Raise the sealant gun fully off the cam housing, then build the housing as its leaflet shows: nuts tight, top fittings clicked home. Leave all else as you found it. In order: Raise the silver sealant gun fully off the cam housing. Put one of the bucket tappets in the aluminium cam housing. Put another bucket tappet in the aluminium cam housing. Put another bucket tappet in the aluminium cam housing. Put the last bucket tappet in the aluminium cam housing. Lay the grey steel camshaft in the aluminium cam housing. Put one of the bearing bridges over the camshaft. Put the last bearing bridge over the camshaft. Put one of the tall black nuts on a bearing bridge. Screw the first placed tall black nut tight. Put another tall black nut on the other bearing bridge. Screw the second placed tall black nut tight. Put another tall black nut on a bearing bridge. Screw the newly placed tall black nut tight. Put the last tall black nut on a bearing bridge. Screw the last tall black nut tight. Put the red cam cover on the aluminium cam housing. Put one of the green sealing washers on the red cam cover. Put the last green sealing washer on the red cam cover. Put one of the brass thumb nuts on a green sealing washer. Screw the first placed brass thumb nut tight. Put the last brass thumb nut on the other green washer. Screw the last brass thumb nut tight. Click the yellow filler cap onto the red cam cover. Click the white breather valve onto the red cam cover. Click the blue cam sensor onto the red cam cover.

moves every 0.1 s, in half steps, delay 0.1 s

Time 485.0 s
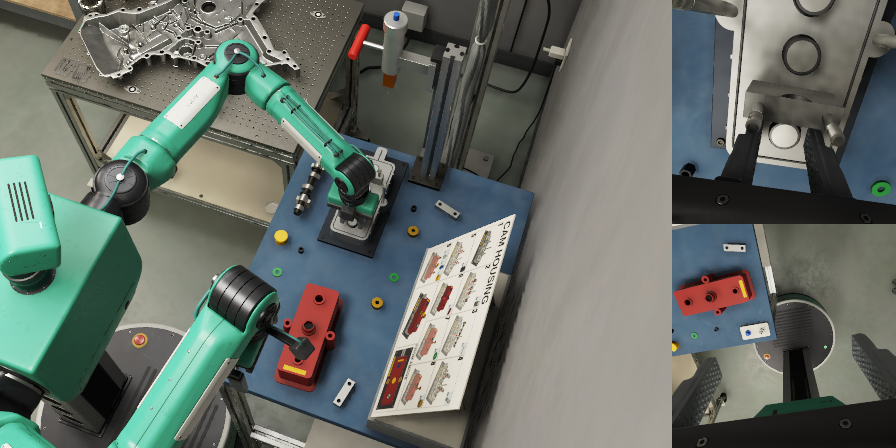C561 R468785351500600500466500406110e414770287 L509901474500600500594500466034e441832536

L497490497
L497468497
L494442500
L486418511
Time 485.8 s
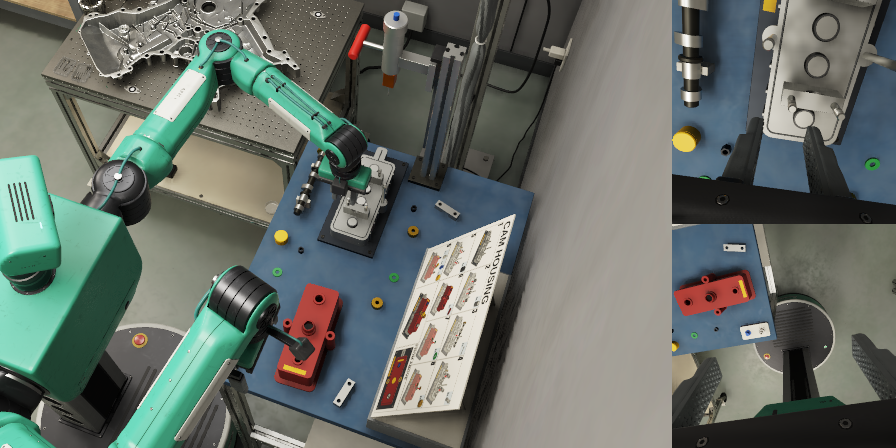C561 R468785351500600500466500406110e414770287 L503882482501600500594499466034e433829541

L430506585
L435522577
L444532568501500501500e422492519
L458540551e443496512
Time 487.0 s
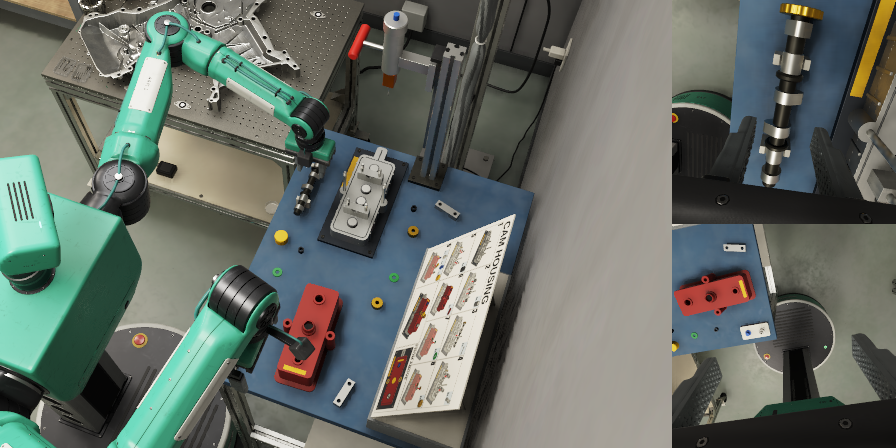C561 R468785351500600500466500406110e414770287 L484893506500600500594500466046e403825550

L494542494
L496552493
L496552496
L497542497
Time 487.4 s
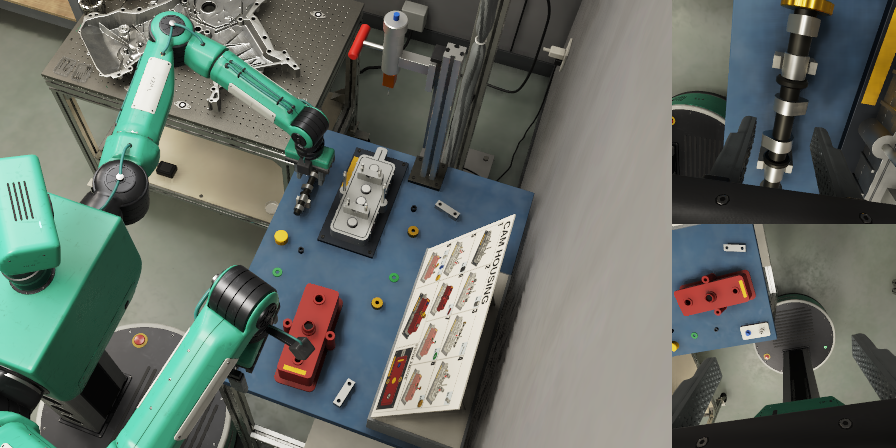C561 R468785351500600500466500406110e414770287 L484903505500600500594500466046e405825550

L497526500
L497512500
hold
hold
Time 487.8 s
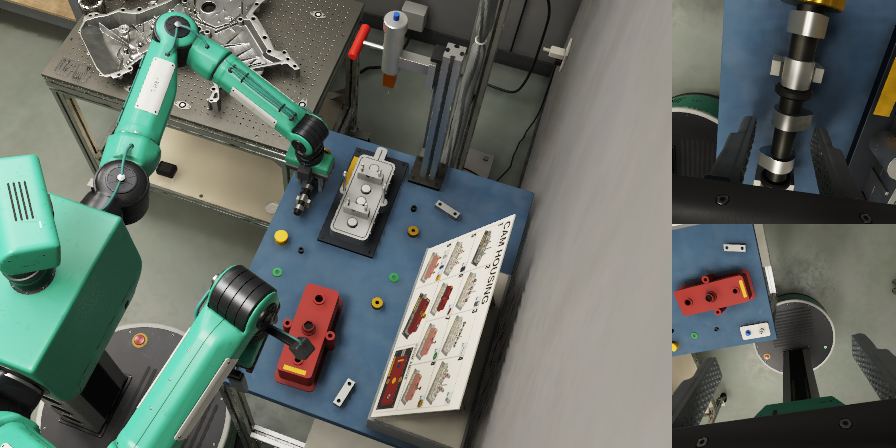C561 R468785351500600500466500406110e414770287 L484908505500600500594500466046e407825549

L499496499500500500460
L499496499500500500460
L497498500500500500460
L497498500
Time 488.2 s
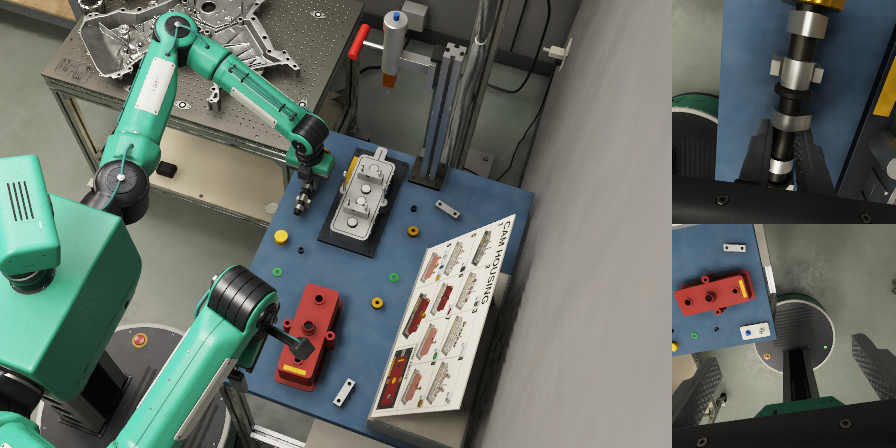C561 R468785351500600500466500406110e414770287 L484908505500600500594500466016e407825549

hold
hold
L499470499
L500440500
L507408499e484504504
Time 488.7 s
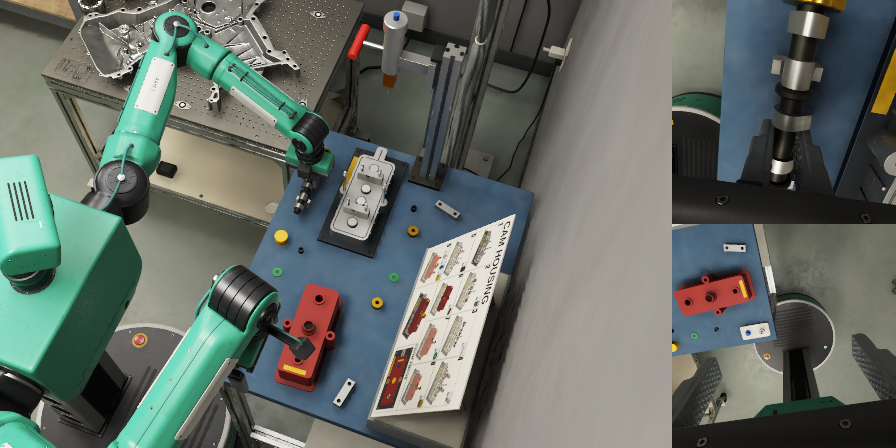C561 R469785351500600500466500406110e414770287 L484905505500600500594500466016e406825549

L513386496e496508501
L527380490e523514497
L545390483
L571420474
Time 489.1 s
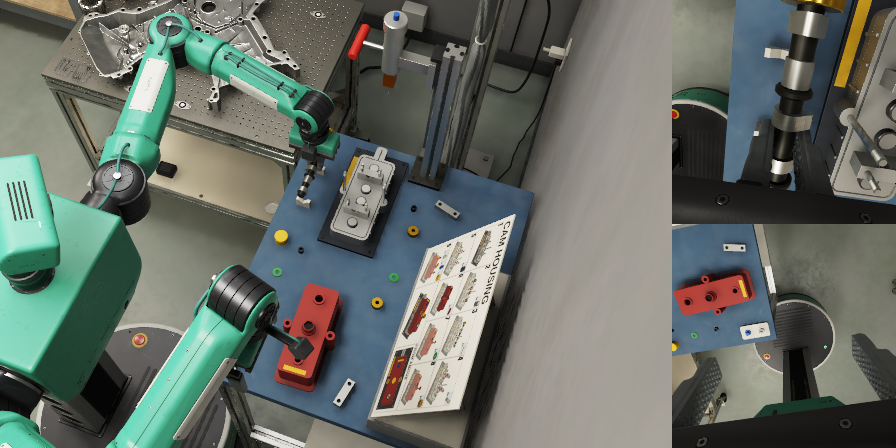C561 R468785351500600500466500406110e414770287 L488883504500600500594500466016e405826550

L590446466
L593476463499500499500
L585498466
L568522474
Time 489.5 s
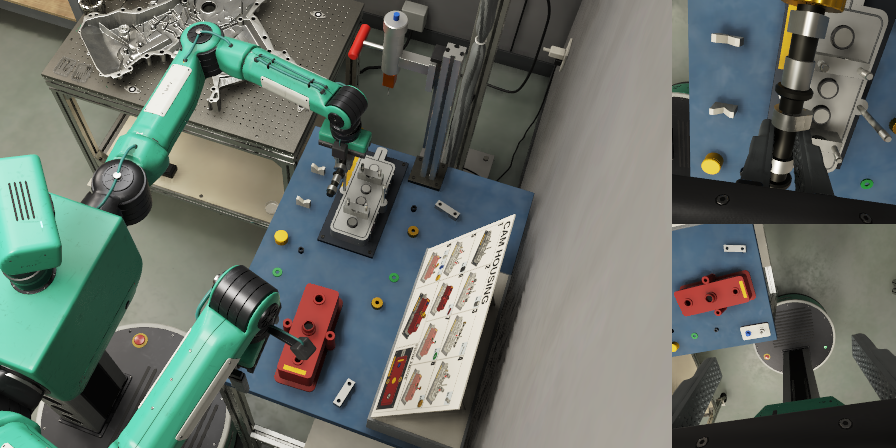C561 R469785351500600500466500406110e414770287 L506875498499600499594500466016e423828545

L549538481
L531546489
L516544493
L504538496
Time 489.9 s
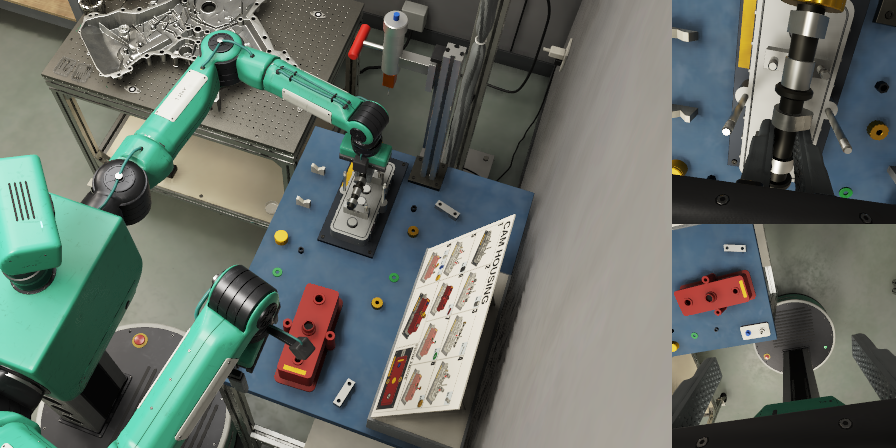C561 R468785351500600500466500406110e414770287 L517884494500600499594500466016e434829540

L497528497
L496518499
L496510499
hold
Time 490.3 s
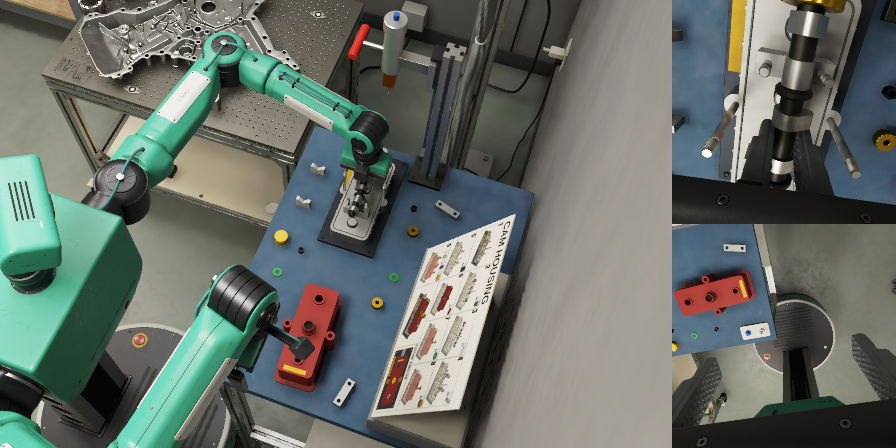C561 R468785351500600500466500406110e414770287 L517891494500600499594500466016e435830540

L496496499
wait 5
L497492497
hold
hold
hold
L497492497
L497492494503502500500
